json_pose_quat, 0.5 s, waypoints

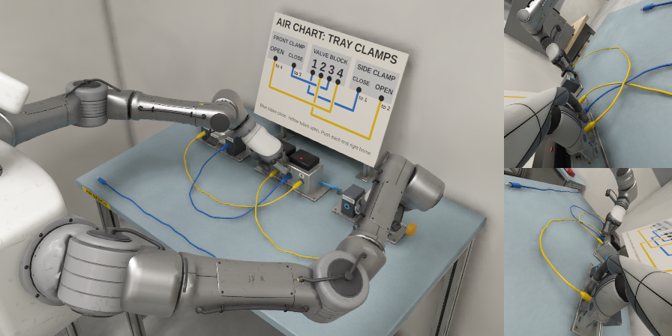R 772 -311 45, 22 -1 -98, 9 100 1, 11, tips 17 32 122, 18 70 123, 7 48 74, -11 43 67. L 775 23 46, 34 1 -94, -5 100 -1, 11, tips 17 -33 123, 18 -72 123, 7 -49 74, -11 -44 67. Base. Camera -166 -793 1021, 57 55 -61, 67 -74 -3
{"right": {"position": [0.772, -0.311, 0.045], "rotation": [0.112, 0.047, 0.993, -0.002], "gripper": 0.011, "thumb": [0.017, 0.032, 0.122], "index": [0.018, 0.070, 0.123], "middle": [0.007, 0.048, 0.074], "ring": [-0.011, 0.043, 0.067]}, "left": {"position": [0.775, 0.023, 0.046], "rotation": [0.171, -0.025, 0.985, 0.000], "gripper": 0.011, "thumb": [0.017, -0.033, 0.123], "index": [0.018, -0.072, 0.123], "middle": [0.007, -0.049, 0.074], "ring": [-0.011, -0.044, 0.067]}, "base": [0.000, 0.000, 0.000]}

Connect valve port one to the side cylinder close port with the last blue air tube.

{"right": {"position": [0.745, -0.302, 0.081], "rotation": [0.114, 0.093, 0.989, -0.011], "gripper": 0.010, "thumb": [0.017, 0.031, 0.122], "index": [0.018, 0.069, 0.123], "middle": [0.007, 0.047, 0.080], "ring": [-0.011, 0.044, 0.071]}, "left": {"position": [0.747, 0.045, 0.083], "rotation": [0.170, -0.070, 0.983, 0.009], "gripper": 0.010, "thumb": [0.017, -0.032, 0.123], "index": [0.018, -0.070, 0.124], "middle": [0.007, -0.047, 0.079], "ring": [-0.011, -0.043, 0.070]}, "base": [0.000, 0.000, 0.001]}
